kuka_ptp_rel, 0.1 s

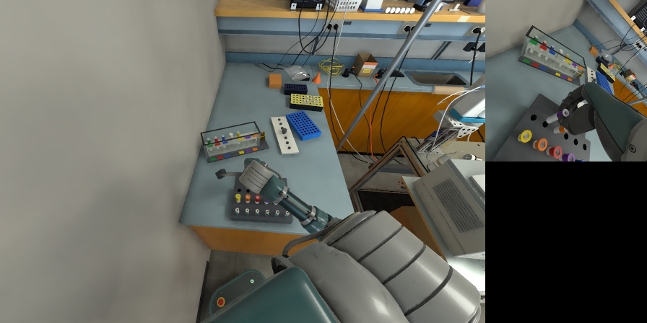R joints -6 30 -14 128 -4 -89 56, 423 -233 139, 4 -1 -100, 85 -52 4, 6, tips 15 35 124, 24 56 126, 6 56 125, -10 41 59, -21 40 54. Torso joints 910. Base. Head -29 54. Camera 115 -39 743, 52 -28 -81, -48 -88 0

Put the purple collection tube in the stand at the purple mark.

PTP_REL {A1 3.25, A2 1.00, A3 1.27, A4 -2.31, A5 3.54, A6 0.51, A7 -2.70}
GRIP(0.0)
SET_little({little_x -0.4, little_y 0.8, little_z -1.3})
